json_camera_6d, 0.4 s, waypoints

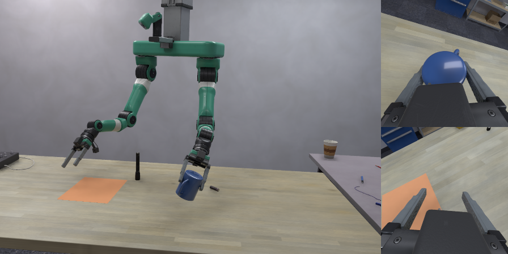R -561 173 1592, -31 73 -62, -80 15 58, 80. L 3 216 1314, -25 73 -64, -91 -39 -9, 76. Base. Camera 585, 3 -98 -19
{"right": {"position": [-0.561, 0.173, 1.592], "rotation": [-0.512, -0.671, -0.536, -0.803, 0.151, 0.577], "gripper": 0.080}, "left": {"position": [0.003, 0.216, 1.314], "rotation": [0.317, -0.565, -0.762, -0.915, -0.394, -0.089], "gripper": 0.076}, "base": [0.000, 0.000, 0.000]}

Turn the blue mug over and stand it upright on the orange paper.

{"right": {"position": [-0.509, 0.164, 1.578], "rotation": [-0.744, -0.540, -0.394, -0.657, 0.484, 0.578], "gripper": 0.080}, "left": {"position": [-0.150, 0.205, 1.349], "rotation": [0.526, -0.243, -0.815, -0.640, -0.744, -0.191], "gripper": 0.066}, "base": [0.000, 0.000, 0.000]}
